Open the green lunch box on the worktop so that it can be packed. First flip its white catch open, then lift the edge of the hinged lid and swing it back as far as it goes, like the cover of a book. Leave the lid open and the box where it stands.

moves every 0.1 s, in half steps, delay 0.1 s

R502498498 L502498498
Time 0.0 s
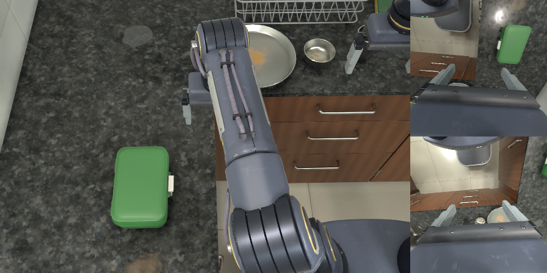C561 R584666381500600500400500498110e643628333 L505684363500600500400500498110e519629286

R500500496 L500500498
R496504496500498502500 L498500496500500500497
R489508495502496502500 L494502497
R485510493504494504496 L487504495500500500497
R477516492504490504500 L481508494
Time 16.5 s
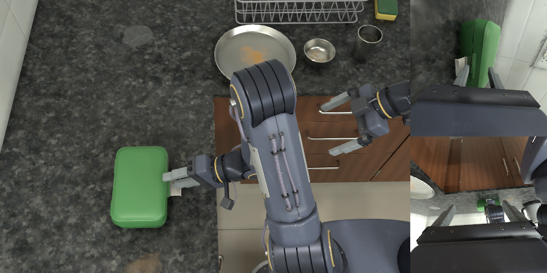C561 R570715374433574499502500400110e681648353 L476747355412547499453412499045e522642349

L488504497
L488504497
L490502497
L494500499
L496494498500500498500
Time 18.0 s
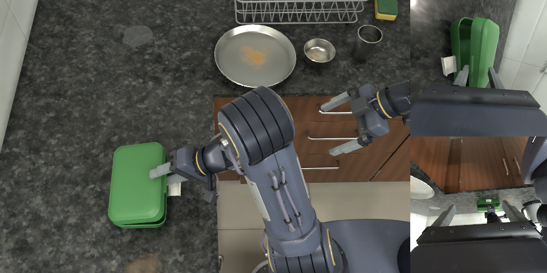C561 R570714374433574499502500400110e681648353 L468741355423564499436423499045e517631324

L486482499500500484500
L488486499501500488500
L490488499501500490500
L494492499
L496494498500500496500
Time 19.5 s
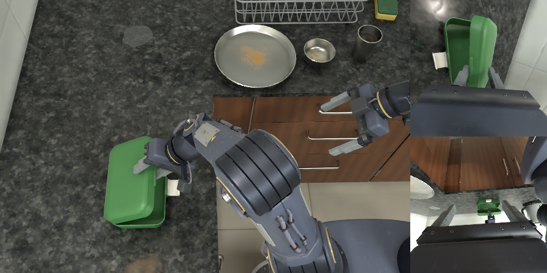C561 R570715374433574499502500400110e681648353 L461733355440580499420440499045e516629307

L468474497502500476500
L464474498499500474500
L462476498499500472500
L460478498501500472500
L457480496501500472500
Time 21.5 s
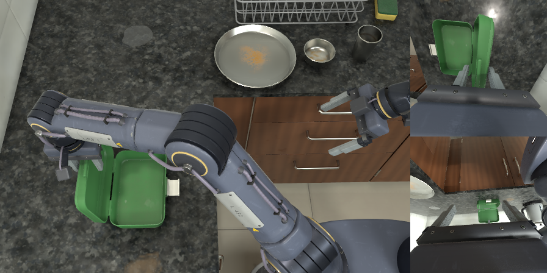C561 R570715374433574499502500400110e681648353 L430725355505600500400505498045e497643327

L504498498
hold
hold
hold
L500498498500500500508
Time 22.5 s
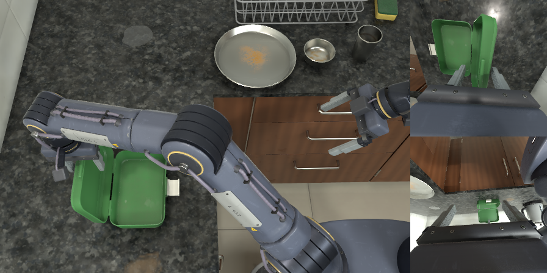C561 R570715374433574499502500400110e681648353 L428726355509600500400509498072e494646329

L486510497499500494500
L486512497501500492510
L486514497501500492500
L488518497501500492508
L488520497499500492500
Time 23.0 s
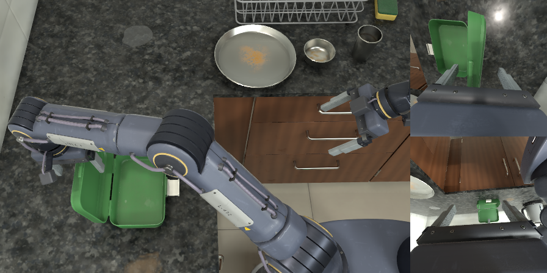C561 R570715374433574499502500400110e681648353 L424729355515599500401515498100e489652331

L488520497499500492506
L490518497501500492500
L494518497501500494500
L496516498502500496500
L498514500500500496500
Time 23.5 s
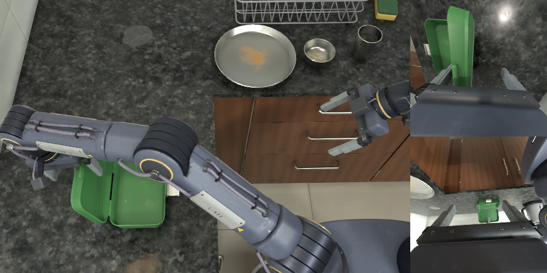C561 R570715374433574499502500400110e681648353 L421736354522597501403522498107e482662333

L498508498
L500504498500500498500
L500500498
hold
hold
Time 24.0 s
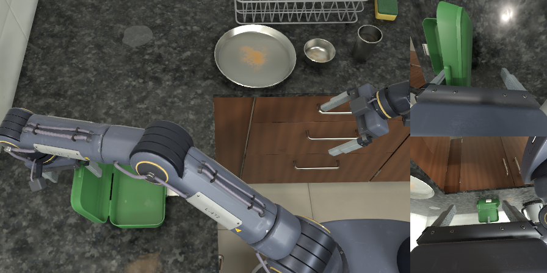C561 R570715374433574499502500400110e681648353 L420737354524597500403524498107e480664333

hold
L502492498
L500486498
L496478496
L494472497
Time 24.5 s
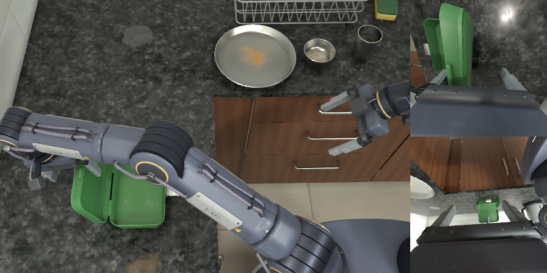C561 R570715374433574499502500400110e681648353 L420736354524597500403524498107e480664333

L494472499
L492472499
L490476497
L492480497
L494486499
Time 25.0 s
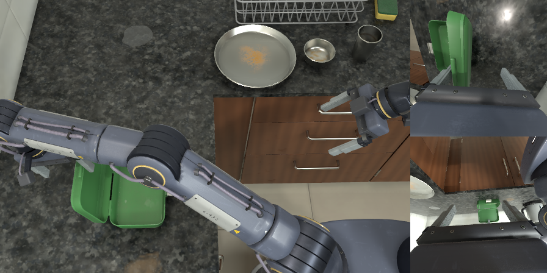C561 R570715374433574499502500400110e681648353 L417729354524597500403524498108e478667332

L494490499
L496496498
L498498498
hold
hold
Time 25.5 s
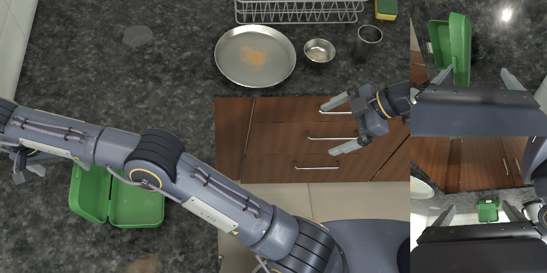C561 R570715374433574499502500400110e681648353 L415728354524597500403524498108e476669331

hold
L504496498
L506496497
L510494497500500502500
L512492497500500504500
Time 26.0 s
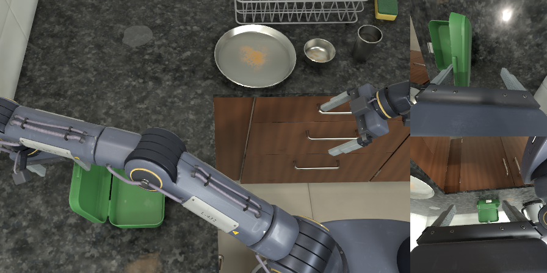C561 R570715374433574499502500400110e681648353 L416727354524597500403524498108e477668331

L514488499500500504500
L512484499500500504500
L512478499501500506500
L512472497501500506500
L512464497501500506500
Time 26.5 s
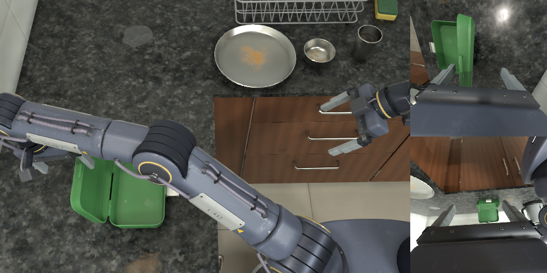C561 R570715374433574499502500400110e681648353 L419723354519598501402519498107e483659331

L510458497501500506500
L512452499499500506500
L514448499499500506500
L518446498501500506500
L524444498501500506500
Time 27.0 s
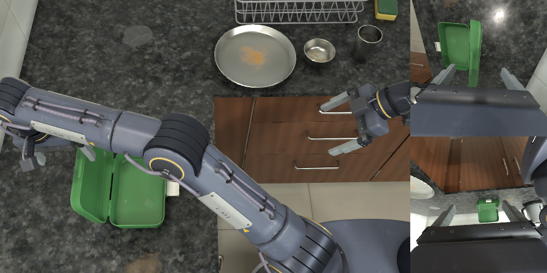C561 R570715374433574499502500400110e681648353 L422712354514599500401514498107e487653330

L528442497501500506500e534466497
L532446499498500504500e534468495
L536448500498500504500e535466486
L538450498500500504500e536464482
L536458498500500504500
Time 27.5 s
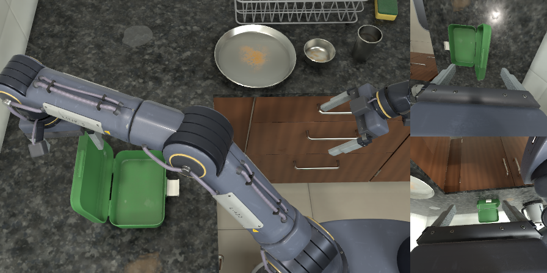C561 R570715374433574499502500400110e681648353 L430697354509600500400509498107e498642326

L530466499
L524476500500500502500
L516484498
L510490497
hold
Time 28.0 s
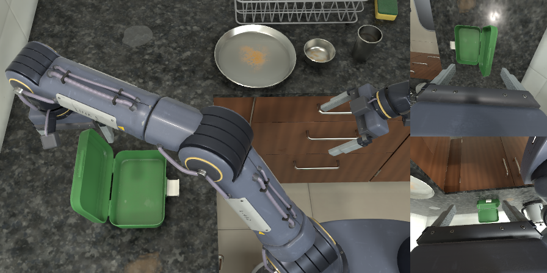C561 R570715374433574499502500400110e681648353 L435691354507600500400507498107e503637323

hold
hold
hold
hold
hold
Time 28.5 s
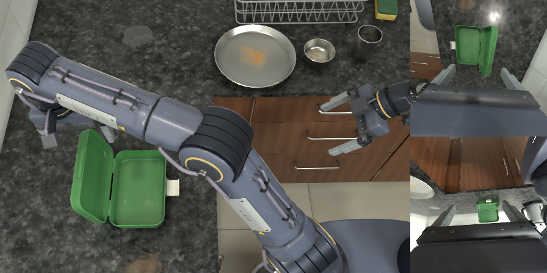C561 R570715374433574499502500400110e681648353 L435691354507600500400507498107e503637323

hold
hold
hold
hold
hold
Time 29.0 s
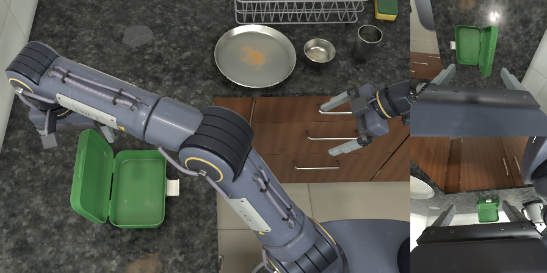C561 R570715374433574499502500400110e681648353 L435691354507600500400507498107e503637323

hold
hold
hold
hold
hold
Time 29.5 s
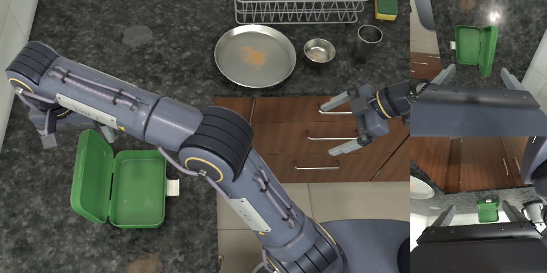C561 R570715374433574499502500400110e681648353 L435691354507600500400507498107e503637323

done
